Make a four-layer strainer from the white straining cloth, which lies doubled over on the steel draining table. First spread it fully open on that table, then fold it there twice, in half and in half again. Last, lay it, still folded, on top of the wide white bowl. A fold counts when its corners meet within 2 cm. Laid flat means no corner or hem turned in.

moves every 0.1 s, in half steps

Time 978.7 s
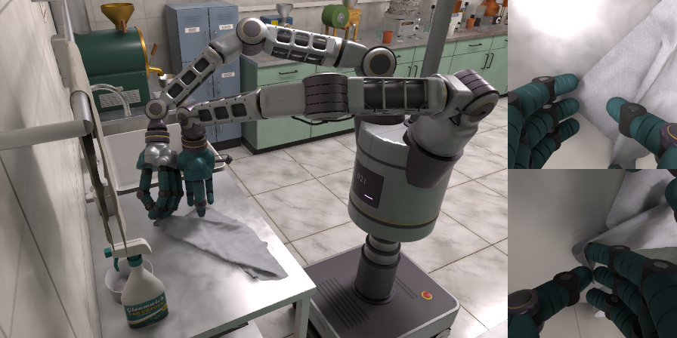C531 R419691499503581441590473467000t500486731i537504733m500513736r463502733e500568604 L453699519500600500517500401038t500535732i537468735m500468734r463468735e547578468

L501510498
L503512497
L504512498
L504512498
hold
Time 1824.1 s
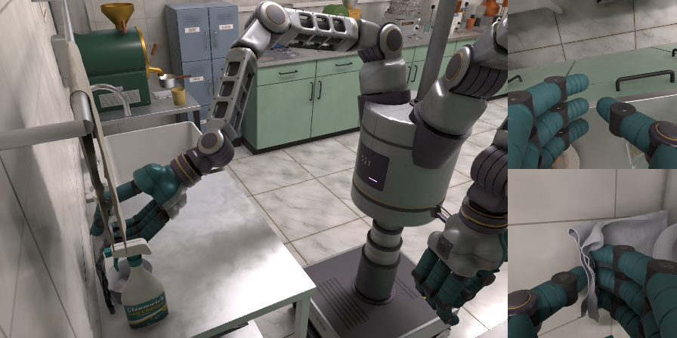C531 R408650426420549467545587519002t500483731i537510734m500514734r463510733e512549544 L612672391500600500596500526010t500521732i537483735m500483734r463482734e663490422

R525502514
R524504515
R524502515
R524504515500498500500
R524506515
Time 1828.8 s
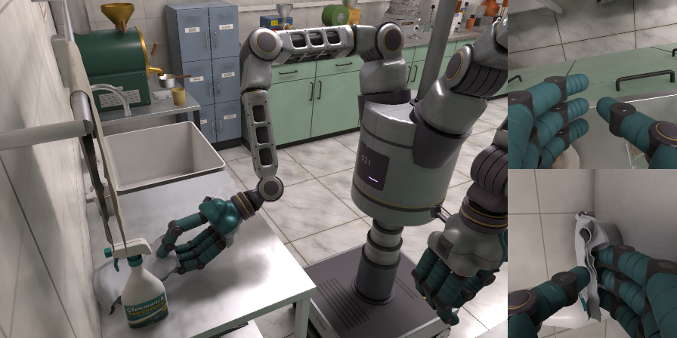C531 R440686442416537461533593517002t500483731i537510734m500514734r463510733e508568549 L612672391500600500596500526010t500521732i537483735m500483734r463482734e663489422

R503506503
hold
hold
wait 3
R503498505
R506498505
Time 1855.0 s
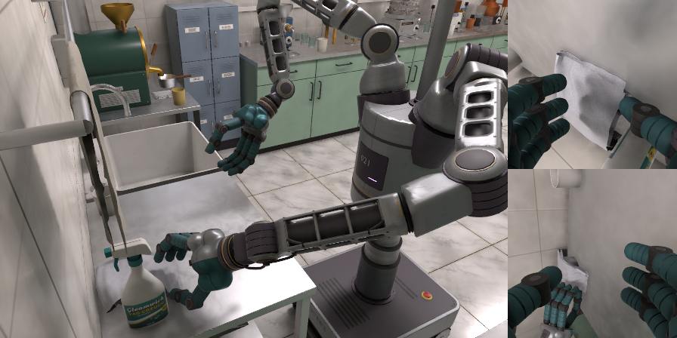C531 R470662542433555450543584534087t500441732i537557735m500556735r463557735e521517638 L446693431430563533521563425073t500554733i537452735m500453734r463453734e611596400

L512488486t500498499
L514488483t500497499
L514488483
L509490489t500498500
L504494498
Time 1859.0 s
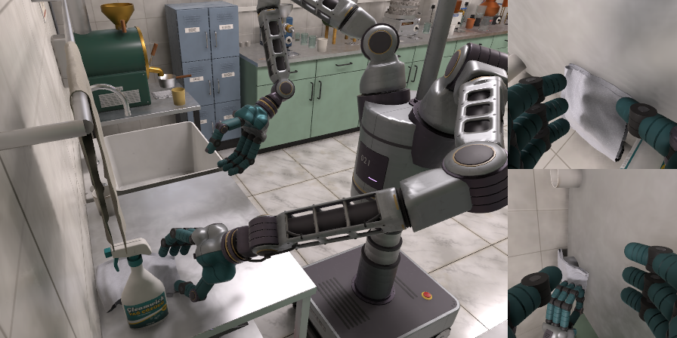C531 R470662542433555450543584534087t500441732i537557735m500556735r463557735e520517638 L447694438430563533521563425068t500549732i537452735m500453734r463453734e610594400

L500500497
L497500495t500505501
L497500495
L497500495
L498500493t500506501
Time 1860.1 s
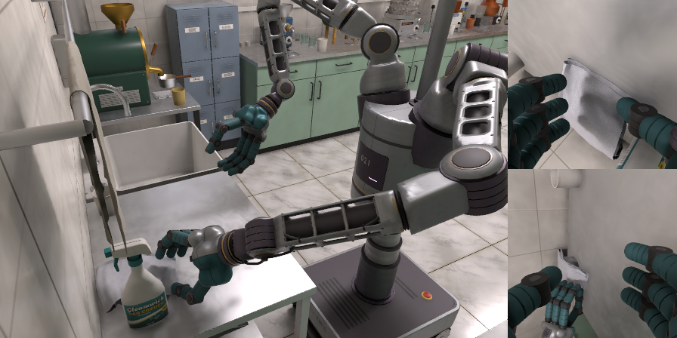C531 R470662542433555450543584534087t500441732i537557735m500556735r463557735e520517638 L445694436430563533521563425069t500550732i537452735m500453734r463453734e609596401

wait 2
L501500498t500507501
L501496498
L503492500
L503490500
L506488500
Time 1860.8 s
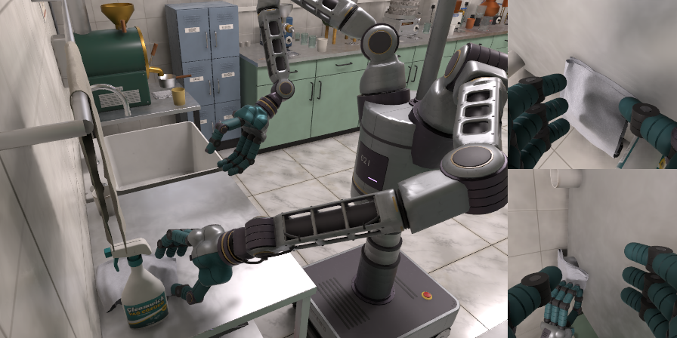C531 R470662542433555450543584534087t500441732i537557735m500556735r463557735e520517638 L445693436430563533521563425073t500554733i537452735m500453734r463453734e610595400

L508484499t500502500
L513480498t500498500
L515480495t500495499
L517484486
L518490479
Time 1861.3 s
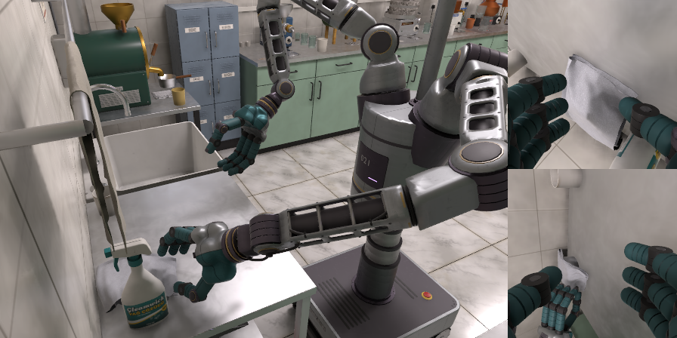C531 R470662542433555450543584534087t500441732i537557735m500556735r463557735e521517638 L448690434430563533521563425072t500553732i537452735m500453734r463453734e613591398

L519496472
L516500472
L510500482t500499500
hold
hold
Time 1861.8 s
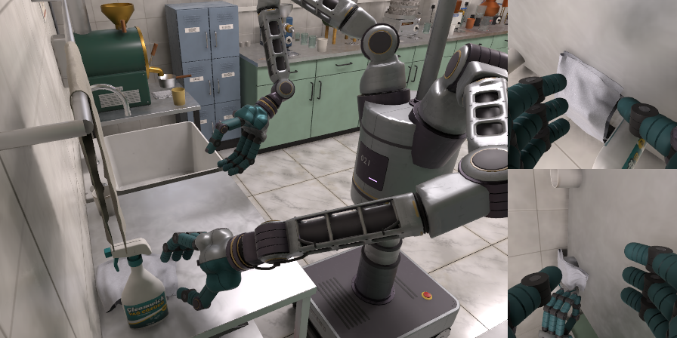C531 R470662542433555450543584534087t500441732i537557735m500556735r463557735e521517639 L451690429430563534521563425070t500551732i537452735m500453734r463453734e617594397

hold
L508494491
L514492483
L518490476
L518490479
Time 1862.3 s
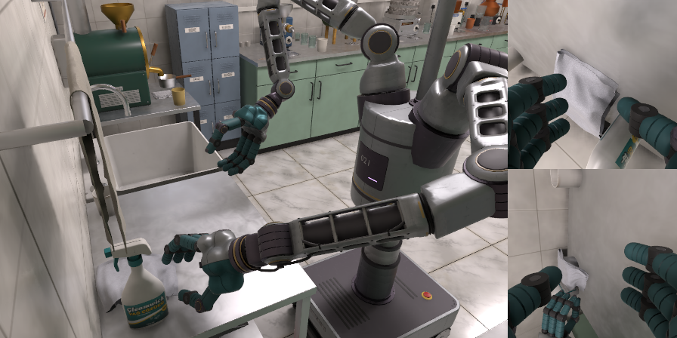C531 R470662542433555450543584534087t500441732i537557735m500556735r463557735e521517638 L453689426430563533521563425070t500551732i537452735m500453734r463453734e619594396

L517490478
L517490480
L516490479
L514490481
L510492488
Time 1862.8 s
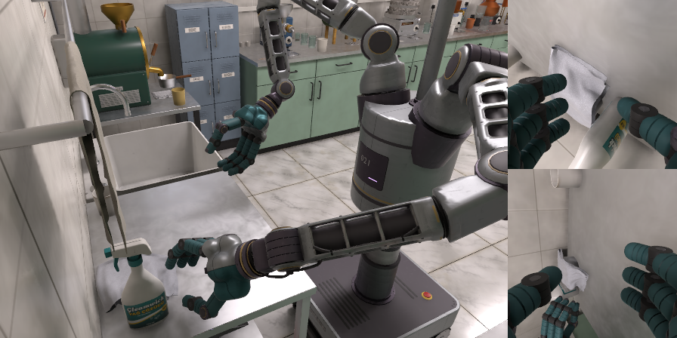C531 R470662542433555450543584534087t500441732i537557735m500556735r463557735e521517638 L457688420430563533521563425070t500551732i537452735m500453734r463453734e623594395

hold
hold
hold
L493500505500490500500
L484504510500480500500
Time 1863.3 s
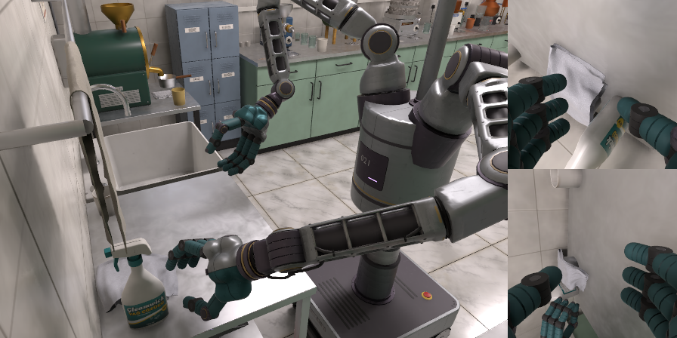C531 R470662542433555450543584534087t500441732i537557735m500556735r463557735e521517638 L456688419429563532523563426070t500551732i537452735m500453734r463453734e623593395

L480504514500476500500
L481504513500476500500
L483504514498480499500
L482502511498484499500
L481498507498488499500
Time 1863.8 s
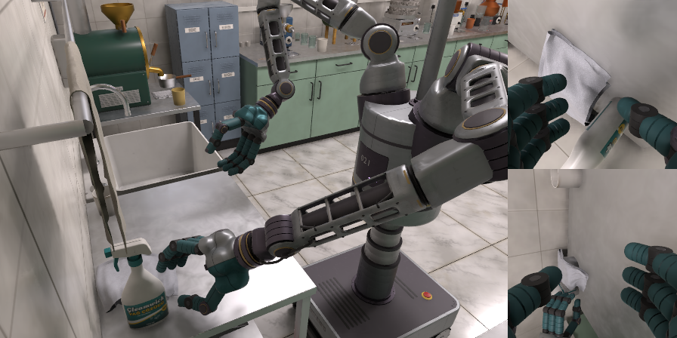C531 R470662542433555450543584534087t500441732i537557735m500556735r463557735e520517638 L450690422423562518536564433070t500551732i537452735m500452734r463453734e609572399

L483498507497492497500
L483500507
L482500508497498497500
L482502508
L481500510
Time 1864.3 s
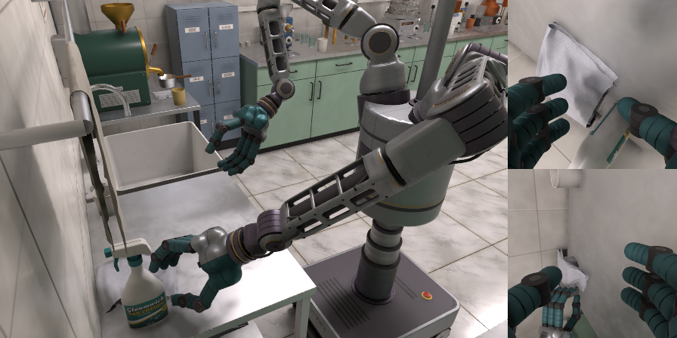C531 R470662542433555450543584534087t500441732i537557735m500556735r463557735e521517638 L445691424423563515539564434070t500551732i537452735m500452734r463453734e599565404

L482502508
L484502510
L488502508
L489500509
L491498508
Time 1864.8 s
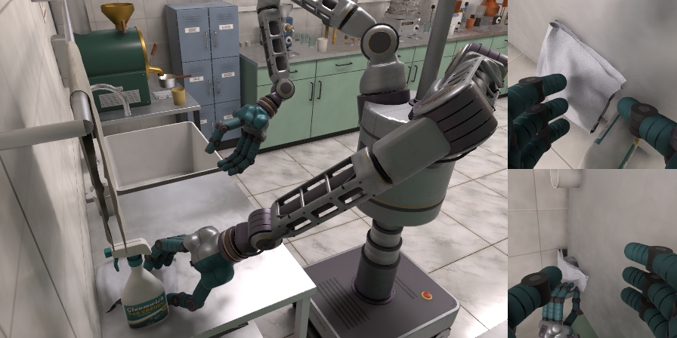C531 R470662542433555450543584534087t500441732i537557735m500556735r463557735e521517638 L441693426424563514540563433070t500551732i537452735m500452734r463453734e594567407

L491498508
L490498505
L493498505
L497496503
hold
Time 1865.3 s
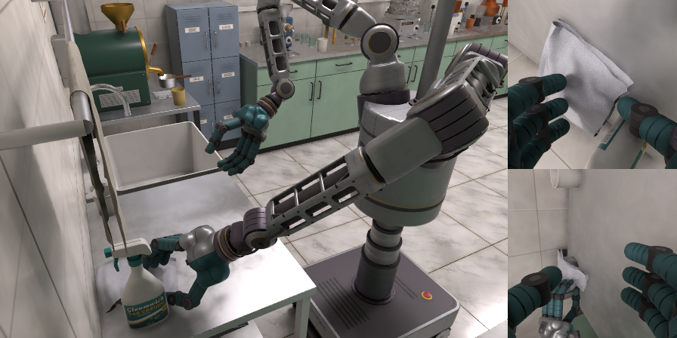C531 R470662542433555450543584534087t500441732i537557735m500556735r463557735e521517638 L438693427424563514540563433070t500551732i537452735m500452734r463453734e592567408

hold
hold
L500498503
L498500506
L498500509
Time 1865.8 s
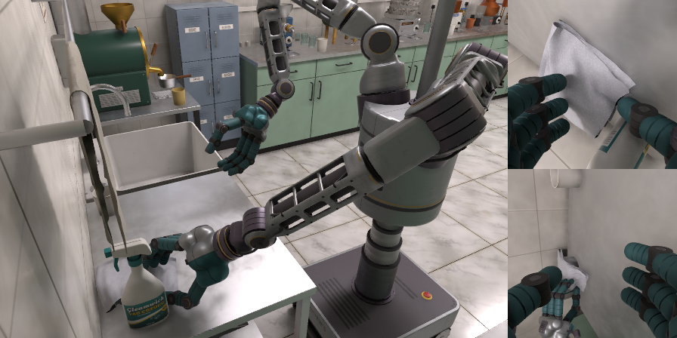C531 R470662542433555450543584534087t500441732i537557735m500556735r463557735e521517638 L438694428424563514540563433070t500551732i537452735m500452734r463453734e591567409

L499500507
hold
L500500503
hold
L503502503
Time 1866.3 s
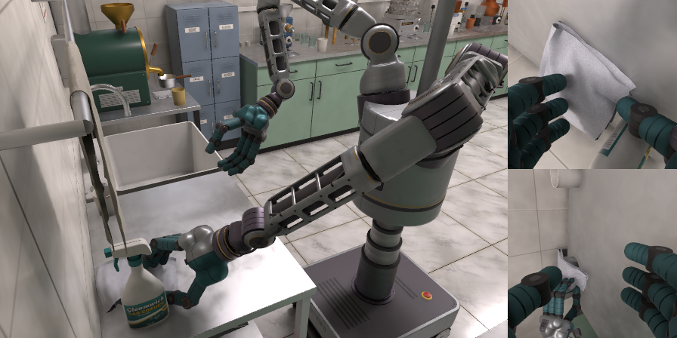C531 R470662542433555450543584534087t500441732i537557735m500556735r463557735e521517638 L437694428424563514540563433069t500550732i537452735m500452734r463453734e590567410

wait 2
L503500503
L504500501t500503501
L508500499
L510500498
L511500499t500504501
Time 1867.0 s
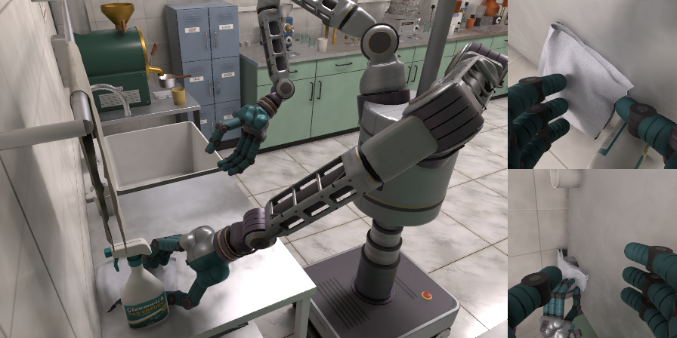C531 R470662542433555450543584534087t500441732i537557735m500556735r463557735e521517639 L438695428424563514540563433068t500548732i537452735m500452734r463453734e591567409

L510500501t500505501
L511500502
L510500504
Lt500505500
Lt500506500
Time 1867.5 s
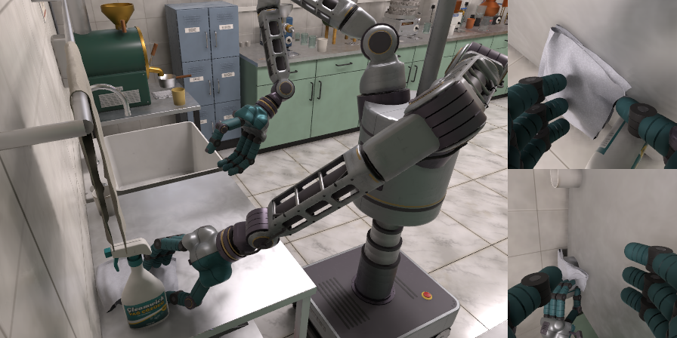C531 R470662542433555450543584534087t500441732i537557735m500556735r463557735e520517638 L439694428423563514539563433069t500549731i537452735m500452734r463453734e591566409

hold
Lt500506501
L506500500
L506496500
L503494500
L499494502
L495494503
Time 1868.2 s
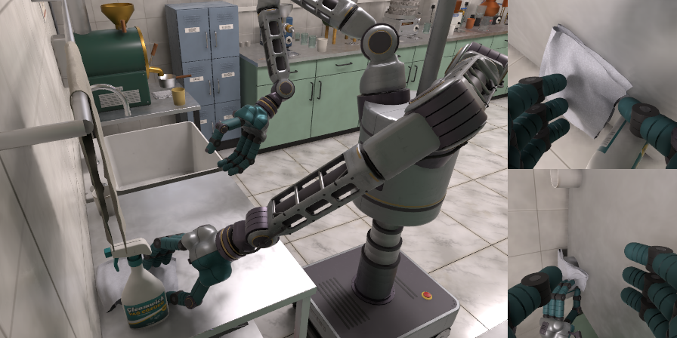C531 R470662542433555450543584534087t500441732i537557735m500556735r463557735e521517638 L439694428424563514540563433072t500553732i537452735m500452734r463453734e591566409

L495496506
L495498509t500501501
L498500509
L499502507t500500501
L502504504
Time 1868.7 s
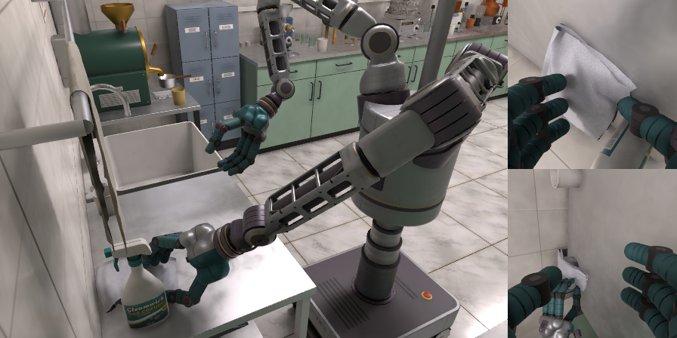C531 R470662542433555450543584534087t500441732i537557735m500556735r463557735e521517638 L438694429424563514540563433071t500552732i537452735m500452734r463453734e589565411

Lt500501500
L502504501t500501500
hold
L503502503t500502500
L506500502
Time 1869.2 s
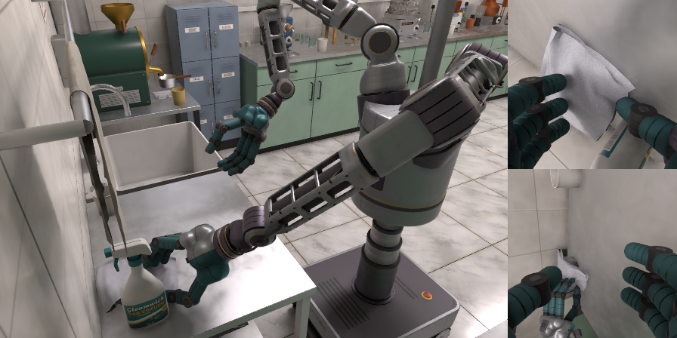C531 R470662542433555450543584534087t500441732i537557735m500556735r463557735e521517638 L438694429424563514540562433069t500549732i537452735m500452734r463453734e589565411

L507500501
L508500499
L510500498t500504500
L511500499t500504501
L510498501t500505501
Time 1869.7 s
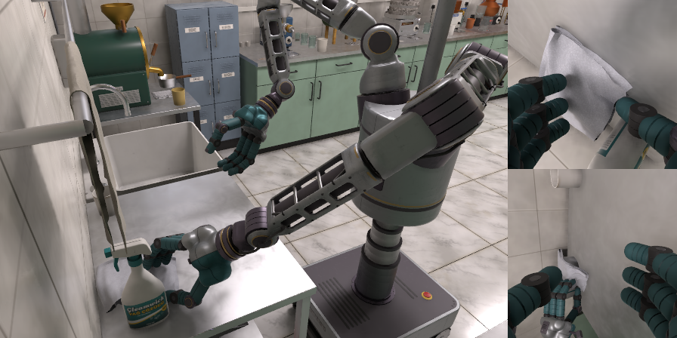C531 R470662542433555450543584534087t500441732i537557735m500556735r463557735e521517639 L439695429424563514540563433068t500549731i537452735m500452734r463453734e590565410

L509498502
Lt500505501
L506500502t500505501
hold
Lt500506501
hold
L503496503
L502494501
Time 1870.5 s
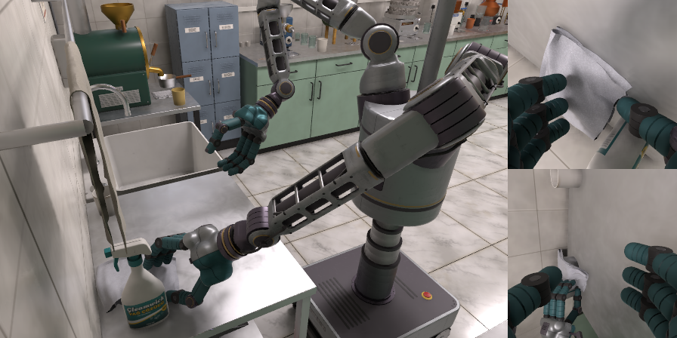C531 R470662542433555450543584534087t500441732i537557735m500556735r463557735e521517638 L440694429424563514539563433070t500551732i537452735m500452734r463453734e590565410

L500494503
L499496504
L499496507
L499496507
L499498507t500502500
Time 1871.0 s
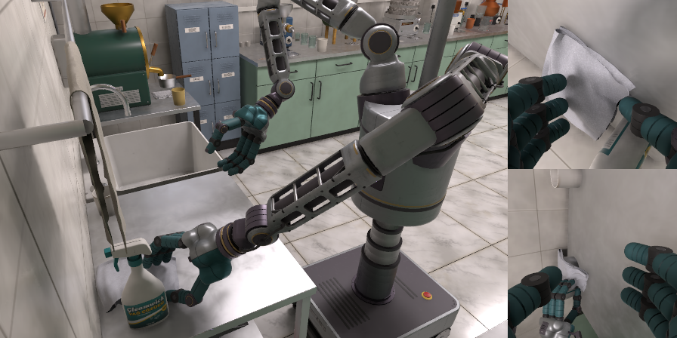C531 R470662542433555450543584534087t500441732i537557735m500556735r463557735e521517638 L439694430424563514540563433073t500554732i537452735m500452734r463453734e590564410

L500498506t500501500
L500500506t500499500
hold
hold
hold
L502494501t500499500
